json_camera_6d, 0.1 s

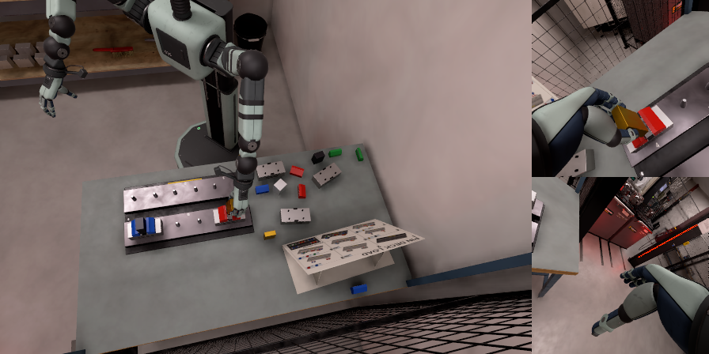R -715 -255 1100, -8 41 91, -55 74 -38, 81, tips 13 -10 103, 18 89 104, 3 90 105, -11 90 102. L -123 104 1126, -39 31 87, -20 -95 25, 38, tips 12 -14 104, 18 -65 105, 3 -65 106, -11 -58 103. Base. Camera 2129, 8 -41 -91
{"right": {"position": [-0.715, -0.255, 1.100], "rotation": [0.828, 0.535, -0.168, -0.555, 0.739, -0.382], "gripper": 0.081, "thumb": [0.013, -0.010, 0.103], "index": [0.018, 0.089, 0.104], "middle": [0.003, 0.090, 0.105], "ring": [-0.011, 0.090, 0.102]}, "left": {"position": [-0.123, 0.104, 1.126], "rotation": [-0.898, 0.074, -0.434, -0.200, -0.947, 0.253], "gripper": 0.038, "thumb": [0.012, -0.014, 0.104], "index": [0.018, -0.065, 0.105], "middle": [0.003, -0.065, 0.106], "ring": [-0.011, -0.058, 0.103]}, "base": [0.000, 0.000, 0.000]}

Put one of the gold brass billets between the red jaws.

{"right": {"position": [-0.715, -0.255, 1.100], "rotation": [0.828, 0.534, -0.170, -0.555, 0.739, -0.383], "gripper": 0.081, "thumb": [0.013, -0.010, 0.103], "index": [0.018, 0.089, 0.104], "middle": [0.003, 0.090, 0.105], "ring": [-0.011, 0.090, 0.102]}, "left": {"position": [-0.127, 0.106, 1.129], "rotation": [-0.900, 0.057, -0.433, -0.180, -0.951, 0.250], "gripper": 0.023, "thumb": [0.015, -0.038, 0.098], "index": [0.017, -0.050, 0.102], "middle": [0.003, -0.055, 0.103], "ring": [-0.011, -0.058, 0.103]}, "base": [0.000, 0.000, 0.000]}
